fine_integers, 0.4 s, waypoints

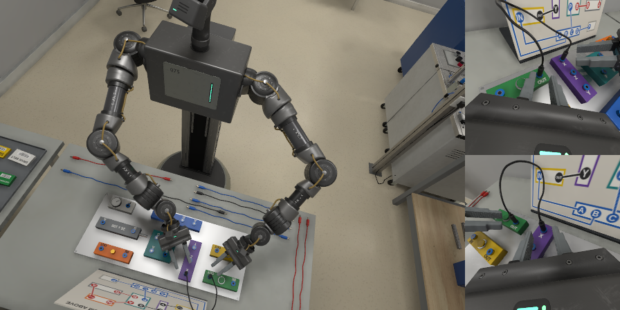R 672 158 894, 66 56 -51, 64 -77 -1, 39. L 657 289 893, 65 -55 -53, -65 -76 0, 27. Base. Camera 885 224 1986, -56 0 -83, -24 96 16
67212,15836,89449,-23138,-8366,-13189,3859,65730,28863,89310,23382,-8555,12959,2730,0,0,0

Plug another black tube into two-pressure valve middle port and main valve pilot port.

55131,6227,92564,-22090,-9839,-12618,3859,52461,29874,90679,25307,-13160,8957,2206,-1,0,-2
